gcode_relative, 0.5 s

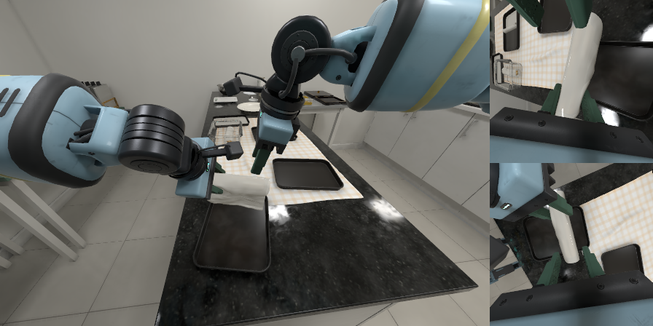R 506 -27 206, 16 23 -96, 99 -9 14, 42. L 512 65 141, 54 -26 -80, -82 8 -57, 38. Base. Head 0 35. Camera 209 0 408, 82 0 -57, 0 -100 0

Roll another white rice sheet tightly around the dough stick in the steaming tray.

T2 G91 G1 X15.7 Y-2.4 Z-4.1 A0.0 B0.0 C0.0 S35.5
